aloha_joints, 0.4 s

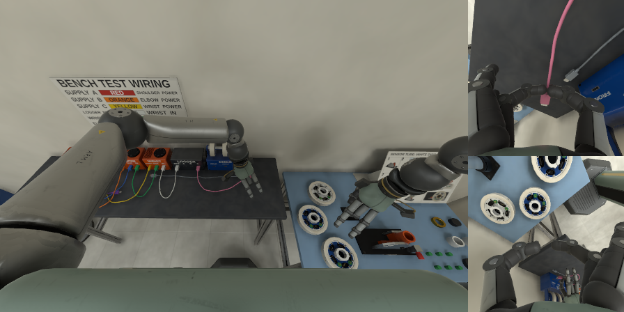R joints 90 95 -96 130 -78 3 -19, 338 -403 163, 5 17 -98, -81 59 6, 15, tips 0 -17 129, 23 103 129, 0 16 131, -23 99 133. L joints 83 10 -104 88 -63 -6 18, 502 -54 65, 5 -18 -98, 86 51 -6, 0, tips 0 11 129, 23 -81 143, 0 -6 131, -23 -88 140. Torso joints 842. Base. Head 0 51. Camera 130 -3 702, 63 0 -78, 0 -100 0
[1.456, 0.174, -1.818, 1.537, -1.108, -0.111, 0.317, 0.00, 0.000, 0.011, 0.129, 0.023, -0.081, 0.143, 0.000, -0.006, 0.131, -0.023, -0.088, 0.140, 1.578, 1.664, -1.672, 2.267, -1.357, 0.048, -0.334, 0.12, 0.000, -0.017, 0.129, 0.023, 0.103, 0.129, 0.000, 0.016, 0.131, -0.023, 0.099, 0.133, 0.842, 0.000, 0.000, 0.000, 0.002, 0.890]

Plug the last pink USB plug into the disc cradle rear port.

[1.438, 0.293, -1.773, 1.671, -1.162, -0.216, 0.624, 0.00, 0.000, 0.006, 0.126, 0.023, -0.078, 0.145, 0.000, 0.002, 0.126, -0.023, -0.080, 0.144, 1.577, 1.664, -1.672, 2.267, -1.357, 0.048, -0.335, 0.12, 0.000, -0.018, 0.129, 0.023, 0.103, 0.129, 0.000, 0.016, 0.130, -0.023, 0.103, 0.129, 0.842, 0.000, 0.000, 0.000, 0.003, 0.888]
